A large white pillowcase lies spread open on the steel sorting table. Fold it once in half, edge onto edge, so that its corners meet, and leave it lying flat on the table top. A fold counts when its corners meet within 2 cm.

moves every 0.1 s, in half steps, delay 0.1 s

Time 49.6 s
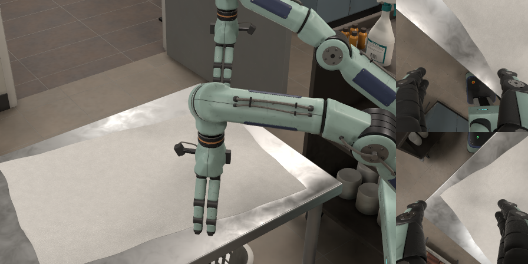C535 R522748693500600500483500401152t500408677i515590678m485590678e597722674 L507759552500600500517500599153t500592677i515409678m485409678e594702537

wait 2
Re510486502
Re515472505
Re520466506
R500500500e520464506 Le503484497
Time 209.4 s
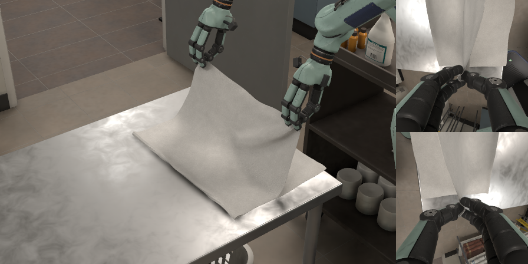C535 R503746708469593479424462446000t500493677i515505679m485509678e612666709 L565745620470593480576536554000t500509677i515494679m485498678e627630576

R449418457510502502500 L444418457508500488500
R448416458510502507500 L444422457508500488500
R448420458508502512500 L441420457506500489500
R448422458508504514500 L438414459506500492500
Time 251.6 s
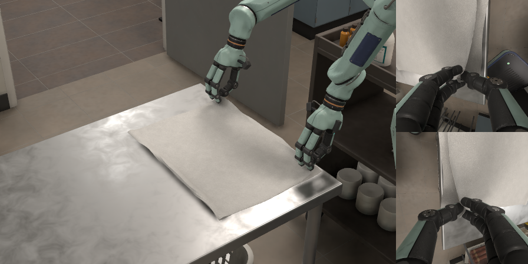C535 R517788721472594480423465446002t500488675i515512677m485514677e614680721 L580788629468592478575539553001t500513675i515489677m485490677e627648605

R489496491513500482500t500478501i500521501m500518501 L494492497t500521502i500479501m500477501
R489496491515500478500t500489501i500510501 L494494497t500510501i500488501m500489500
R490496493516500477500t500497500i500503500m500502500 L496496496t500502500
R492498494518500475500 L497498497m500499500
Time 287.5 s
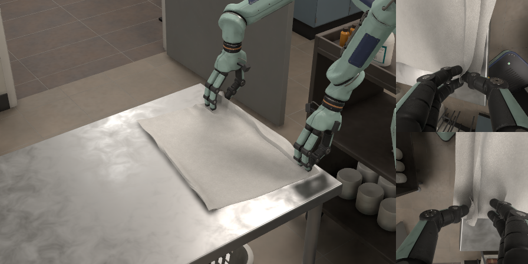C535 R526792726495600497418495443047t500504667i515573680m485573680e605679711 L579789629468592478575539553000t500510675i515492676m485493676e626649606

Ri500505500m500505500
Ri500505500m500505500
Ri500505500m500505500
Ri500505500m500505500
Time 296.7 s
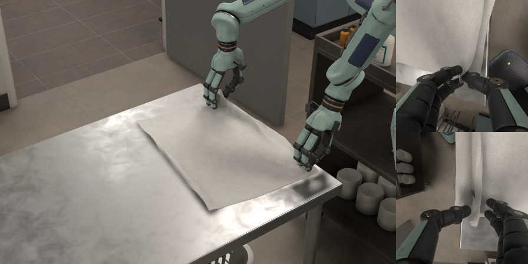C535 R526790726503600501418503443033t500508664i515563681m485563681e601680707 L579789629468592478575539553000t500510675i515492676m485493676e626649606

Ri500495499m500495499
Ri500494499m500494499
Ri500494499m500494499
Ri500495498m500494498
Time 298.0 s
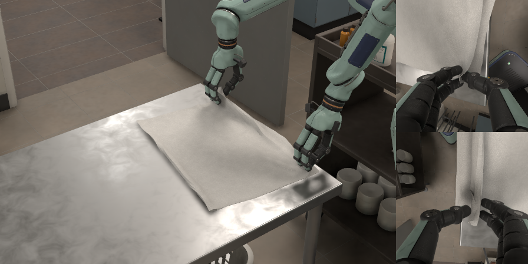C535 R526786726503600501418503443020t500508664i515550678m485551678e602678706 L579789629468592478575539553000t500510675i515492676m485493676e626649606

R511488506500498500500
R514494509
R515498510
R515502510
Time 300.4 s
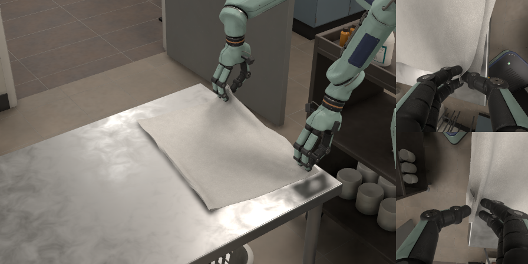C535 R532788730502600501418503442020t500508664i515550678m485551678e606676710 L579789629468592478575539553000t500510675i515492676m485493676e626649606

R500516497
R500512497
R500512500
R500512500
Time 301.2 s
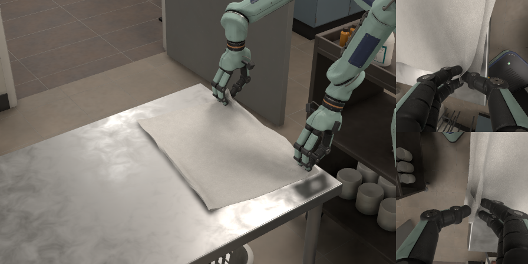C535 R532791730500600501418501443019t500508664i515549678m485550678e606677710 L579789629468592478575539553000t500510675i515492676m485493676e626649606

R503514500
hold
hold
Rt500508494i500513500m500513500
Rt500519481i500514500m500514500
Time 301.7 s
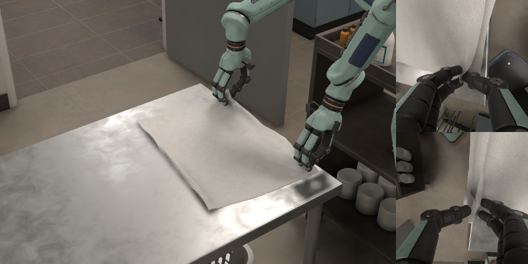C535 R532791730500600501418501443019t500508664i515549678m485549678e606677710 L579789629468592478575539553000t500510675i515492676m485493676e626649606

Rt500519480i500509501m500510501
R501514499503500494500t500517479i500505501m500506501
Rt500510486i500503502
Rt500506485i500504502m500505502
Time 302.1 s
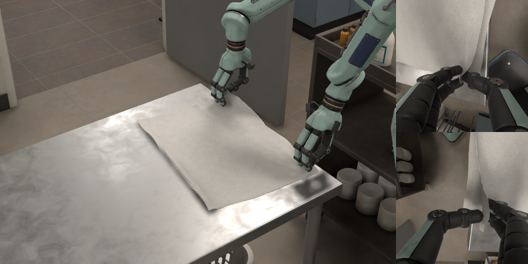C535 R531791730500600501418501443008t500528647i515558678m485558678e606677710 L579789629468592478575539553000t500510675i515492676m485493676e626649606

Rt500503495m500505502
Rt500501496i500505501
Ri500506501
Rt500502496m500506501
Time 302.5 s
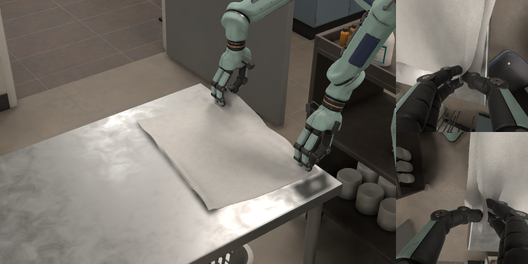C535 R532791730500600501418500443011t500526648i515561679m485558679e606677711 L579789629468592478575539553000t500510675i515492676m485493676e626649606

Rt500503495i500506501m500507501
hold
Ri500506501m500507501
hold
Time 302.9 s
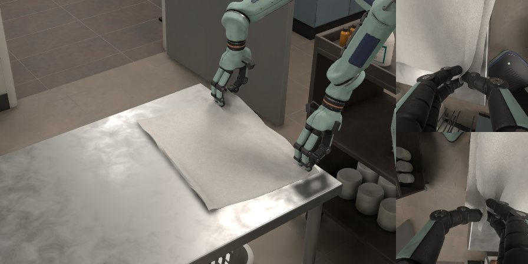C535 R532791730500600501418500443013t500526649i515563679m485560679e606677711 L579789629468592478575539553000t500510675i515492676m485493676e626649606

Ri500505501m500507501
Rt500504494i500505501
Ri500506501m500507501
Rt500503496
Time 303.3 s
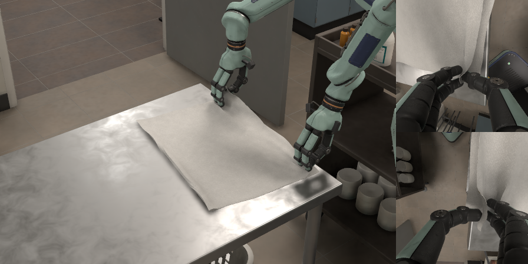C535 R532791730499600501418500443014t500526650i515565680m485561679e606677711 L579789629468592478575539553000t500510675i515492676m485493676e626649606

Rt500501496i500506500
Rt500501496i500506500m500507500
Rt500502496i500506500m500507500
hold
Ri500505500
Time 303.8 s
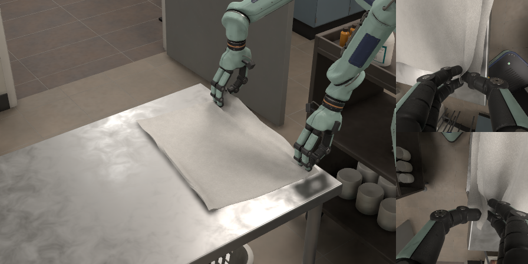C535 R531791730499600501418500443018t500525652i515569680m485564680e606677711 L579789629468592478575539553000t500510675i515492676m485493676e626649606

Ri500505500
Rt500503495m500506501
hold
Rt500503494i500505500m500506500
Rt500503495m500507500
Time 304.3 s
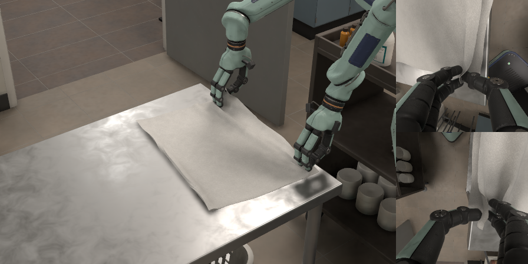C535 R531791730499600501418500443019t500526652i515570680m485565680e606677711 L579789629468592478575539553000t500510675i515492676m485493676e626649606

Rt500502496i500505500
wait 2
Rt500501496i500505500
Rt500502496
Ri500505500
Ri500505500
Ri500505500m500506500
Rt500503495i500506500
Rt500503494m500506500
Rt500503495i500506500
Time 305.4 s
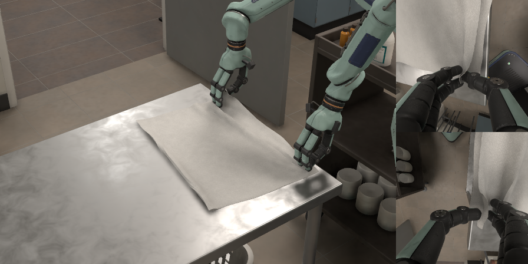C535 R531791730499600501418500443022t500526653i515574681m485567680e606677711 L579789629468592478575539553000t500510675i515492676m485493676e626649606

Rt500501496i500507499
Rt500501497
Ri500507499m500506500
hold
Rm500506500
Ri500507499
Rm500506500
Rt500502496i500507499
Rt500503495i500506499
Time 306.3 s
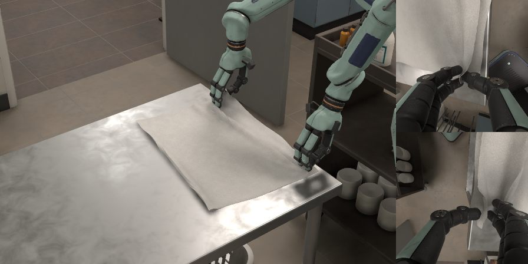C535 R531791730499600501418500443027t500525654i515581680m485568680e606677711 L579789629468592478575539553000t500510675i515492676m485493676e626649606

Rt500503494i500506499
Rt500503495i500506499
Rt500501497i500506499
Rm500506500
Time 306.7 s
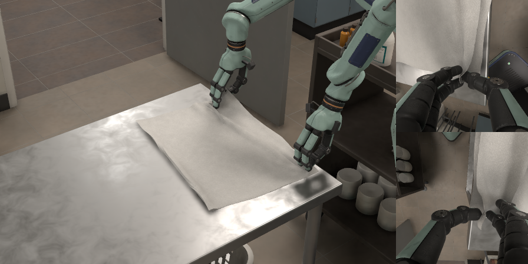C535 R531791730499600501418500443030t500526653i515588679m485568680e606677711 L579789629468592478575539553000t500510675i515492676m485493676e626649606

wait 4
Rt500502496
hold
Rt500502495
Rt500503495
Rt500503494
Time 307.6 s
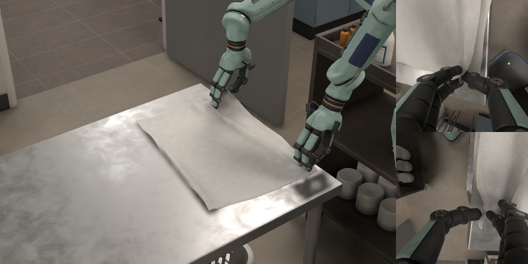C535 R531791730499600502418500443031t500526653i515590678m485568680e606676711 L579789629468592478575539553000t500510675i515492676m485493676e626649606

hold
Rt500501497
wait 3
Ri500499499m500500499
Ri500501498m500494499
Rt500502496i500501498
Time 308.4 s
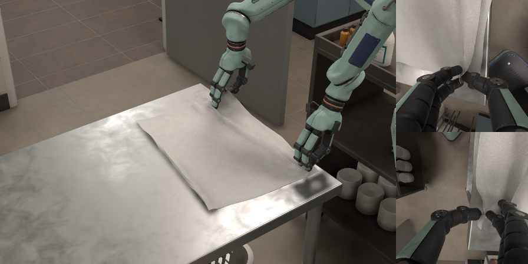C535 R531791730499600502418500443031t500526653i515590678m485568679e606677711 L579789629468592478575539553000t500510675i515492676m485493676e626649606

Rt500502496i500497500m500491500
Rt500502496i500495501
Rt500502495i500494501
Ri500495501
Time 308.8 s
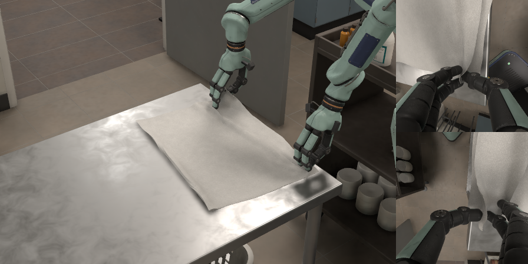C535 R531792730499600502418501443025t500527650i515587678m485563677e606677710 L579789629468592478575539553000t500510675i515492676m485493676e626649606

Ri500495500
Rt500501497i500494500
Ri500494500
Ri500493501
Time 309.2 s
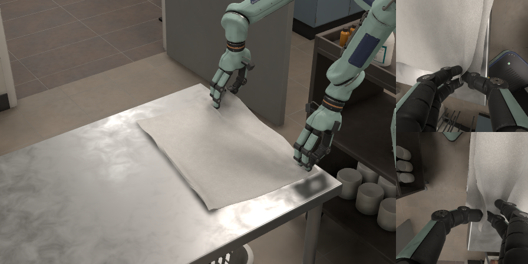C535 R531792730500600502418501443022t500527649i515582678m485561677e606677710 L579789629468592478575539553000t500510675i515492676m485493676e626648606

Rt500501496i500492500
Rt500502496
Rt500502495i500493500
R507510502500500494500t500503495
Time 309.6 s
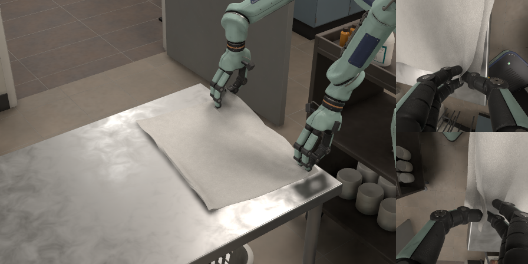C535 R531792730500600502418501443018t500527648i515575677m485560677e606677710 L579789629468592478575539553000t500510675i515492676m485493676e626649606

R506506500496500498500t500503495
R503506500493500504500t500503494
R500506500488500511500
R497508497485500516500t500501496
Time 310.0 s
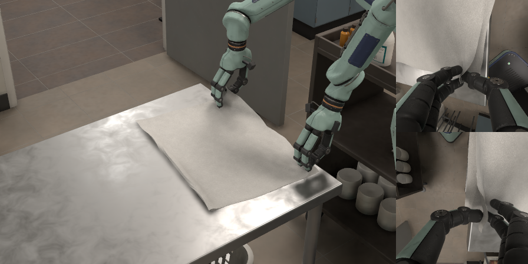C535 R531792730496600497418495443015t500528647i515571678m485558677e609677714 L579789629468592478575539553000t500510675i515492676m485493676e626649606

R496514496484502521500
R493516495484500523500
R494516497482500525500t500502496 L500500500
R496514498484500523500t500502495
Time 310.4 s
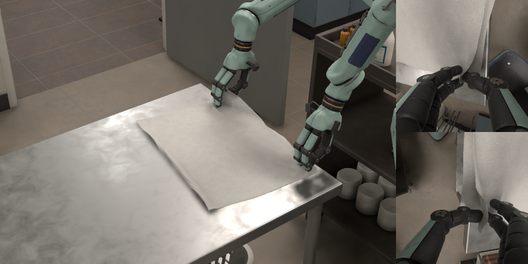C535 R530795728481597486420477444014t500528645i515571678m485557678e617679722 L579789629468592478575539553000t500510675i515492676m485493676e626648606

R496512498485500519500t500502495
R496508498490500515500t500502495
Rt500502495
Rt500501495
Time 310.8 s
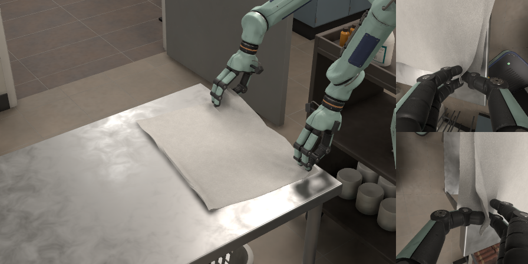C535 R529797728470593478424463447013t500530640i515571678m485558678e621682728 L579789629468592478575539553000t500510675i515492676m485493676e626648606

Rt500501495
Rt500501496
R500500500t500500497
Rt500499497
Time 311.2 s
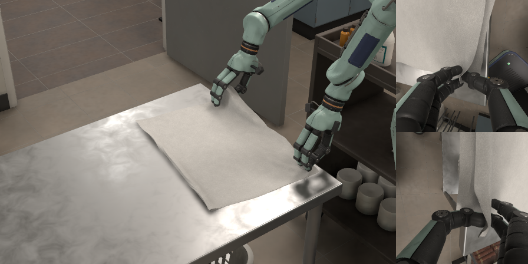C535 R529797728469592478424462447011t500531634i515571678m485558678e622682728 L579789629468592478575539553000t500510675i515492676m485493676e626648606

hold
Rt500500497
Rt500500496
Rt500501495
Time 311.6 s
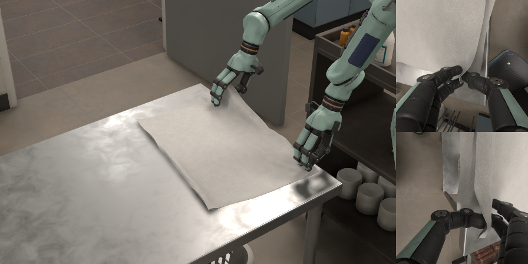C535 R529797728469592478424462447012t500530631i515571678m485558678e622682728 L579789629468592478575539553000t500510675i515492676m485493676e626649606

Rt500501495
Rt500501495
hold
hold
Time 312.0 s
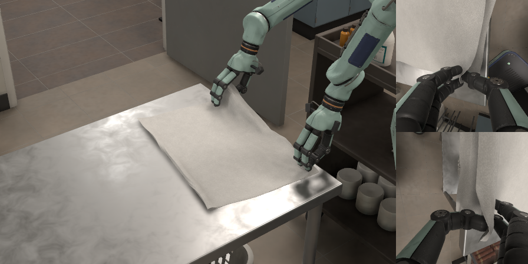C535 R529797728469592478424462447011t500531626i515571678m485558678e622682728 L579789629468592478575539553000t500510675i515492676m485493676e626649606

hold
Rt500499497
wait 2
Rt500499498
hold
Rt500500499 Lt500501501i500497502m500497502
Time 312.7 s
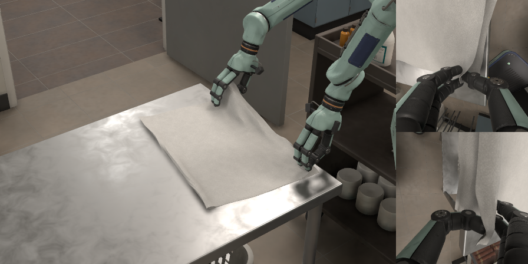C535 R529797728469592478424462447012t500530621i515571678m485558678e622682728 L579789629468592478575539553000t500510675i515492676m485493676e626649606

Lt500498501i500501502m500500502
Rt500501501 Lm500501502
Lt500496501i500504501m500503501
Rt500501502 Lt500495500i500505500m500505500
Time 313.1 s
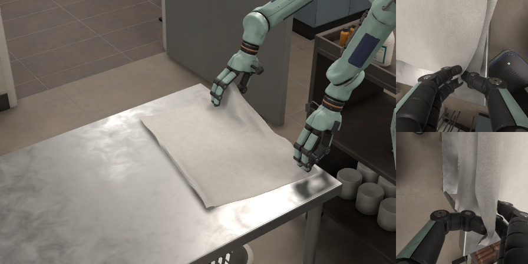C535 R529797728469592478424462447012t500531622i515571678m485558678e622682728 L579789629468592478575539553000t500509677i515491678m485492678e626649606

Lt500499499i500502499m500501499
Rt500499498 Lt500489495i500509496m500509496
Lt500481490i500517492m500515493
Lt500474486i500522490m500520491
R499498499t500499498 Lm500519491
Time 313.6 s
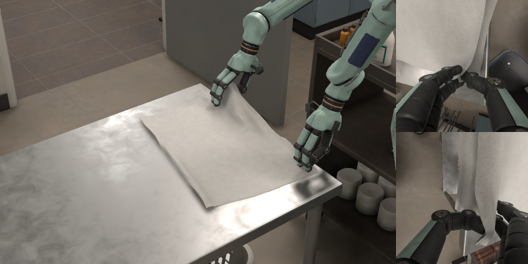C535 R529797728469592478424462447013t500530621i515571678m485558678e622682728 L579789629468592478575539553000t500508677i515492679m485496678e626649606

R496496498t500500499
R492492497
R489490494t500501501
R486488494t500501502
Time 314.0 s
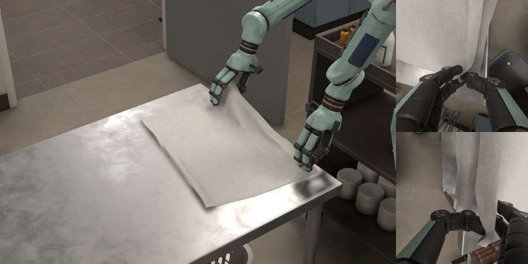C535 R527796727469592478424462447012t500530620i515571678m485558678e621682728 L579789629468592478575539553000t500507677i515492679m485496678e626649606

R487488495
R490490495t500501502
R494494497
R503502500t500499498
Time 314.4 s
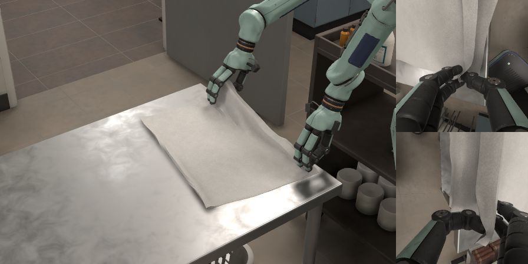C535 R525794726469592478424462447011t500531623i515571678m485558678e620682727 L579789629468592478575539553000t500507677i515492679m485496678e626649606

hold
hold
Rt500499499
hold
hold
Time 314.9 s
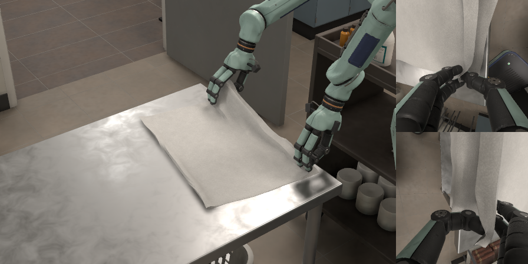C535 R526794727469592478424462447012t500530621i515571678m485558678e620682727 L579789629468592478575539553000t500507677i515492679m485496678e626649606

Rt500501501
hold
Rt500501502
Rt500501502
hold
Rt500499498
R499500501
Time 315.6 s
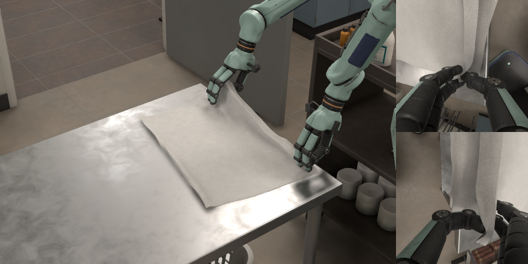C535 R526794727469592478424462447012t500531623i515571678m485558678e620682727 L579789629468592478575539553000t500507677i515492679m485496678e626649606

R497498506t500499497
R495498507
R495498507
Rt500500501
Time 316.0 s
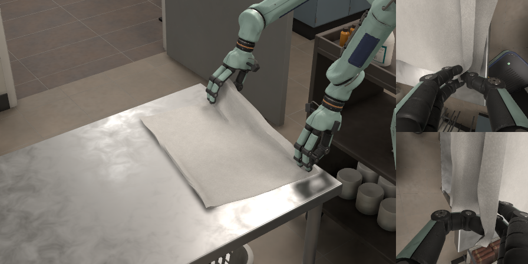C535 R525794728469592478424462447013t500530620i515571678m485558678e620682727 L579789629468592478575539553000t500507677i515492679m485496678e626649606

R499500501
Rt500501502
hold
Rt500501502
hold
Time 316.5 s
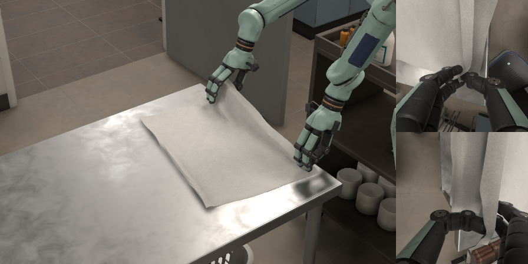C535 R525794728469592478424462447012t500531622i515571678m485558678e620683727 L579789629468592478575539553000t500507677i515493679m485496678e626649606

Rt500499498
R497498503
R494500505
R494500505
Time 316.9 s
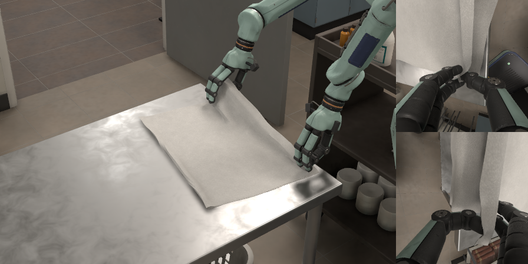C535 R524794728469592478424462447012t500530621i515571678m485558678e620683727 L579789629468592478575539553000t500507677i515493679m485496678e626649606

R497502506
R498500504
Rt500501501
hold
Rt500501502
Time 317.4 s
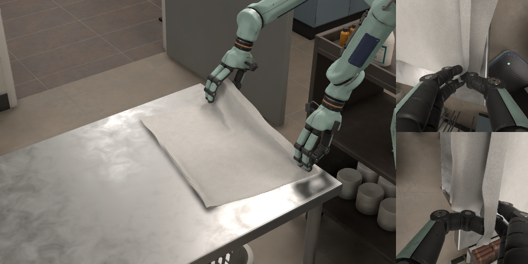C535 R524794729469592478424462447012t500531622i515571678m485558678e619684727 L579789629468592478575539553000t500507677i515493679m485496678e626648606

Rt500501502
Rt500501501
R499500501t500499497
R496498504t500499497
R495500507
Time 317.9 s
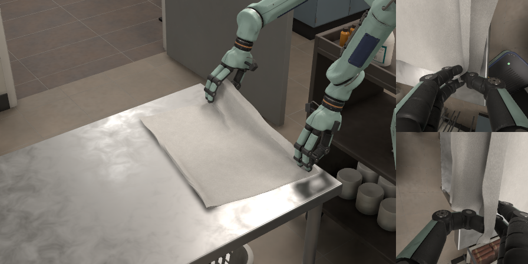C535 R523794730469592478424462447012t500531622i515571678m485558678e619684727 L579789629468592478575539553000t500507677i515493679m485496678e626648606

R497500508t500499499
R497500508
Rt500500499
Rt500501500
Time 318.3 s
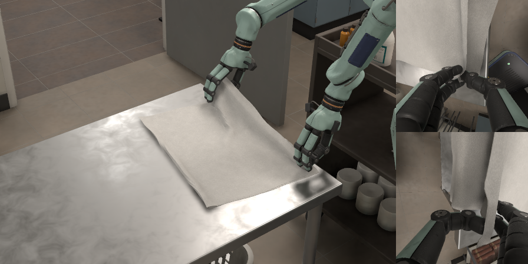C535 R523794731469592478424462447013t500530621i515571678m485558678e619685727 L579789629468592478575539553000t500507677i515492679m485496678e626648606

Rt500501501
Rt500501502
Rt500501502
Rt500501501
Rt500499497
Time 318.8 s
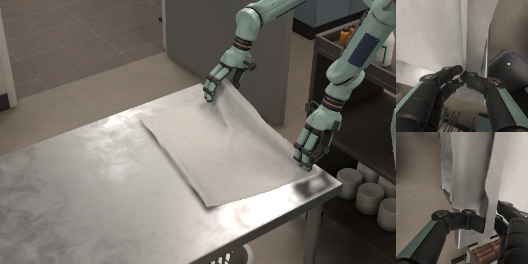C535 R523794731469592478424462447011t500531624i515571678m485558678e619685727 L579789629468592478575539553000t500507677i515492679m485496678e626648606

Rt500499497
R503498497
R507500493t500499498
R510500488t500500499
R513500485
